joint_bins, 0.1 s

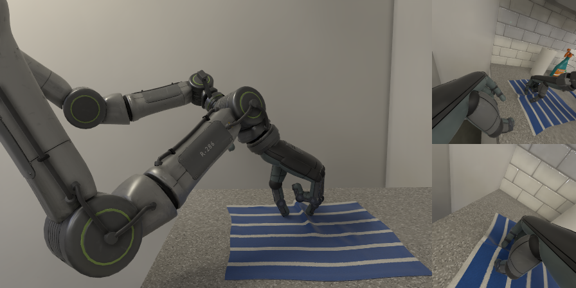R joints 15 8 104 -13 -87 45, 638 -327 18, 9 9 -99, 76 -65 0, 18, tips 18 30 148, 18 80 149, 7 52 88, -12 48 79, -25 47 71. L joints 47 -5 56 54 -78 -8, 688 -115 115, -48 -56 -68, -76 65 0, 27, tips 18 -25 148, 18 -87 149, 7 -52 88, -12 -48 79, -25 -46 71. Torso joints 896. Camera 68 -789 309, 61 77 -20, 78 -63 -5

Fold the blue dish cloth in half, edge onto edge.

128 128 128 128 128 128 28 128 129 128 128 127 128 128 128 128 128 128 128 128 128 128 128 128 128 128 128 128 60 128 128 128 128 128 128 128 128 128 128 128 128 128 128 128 128
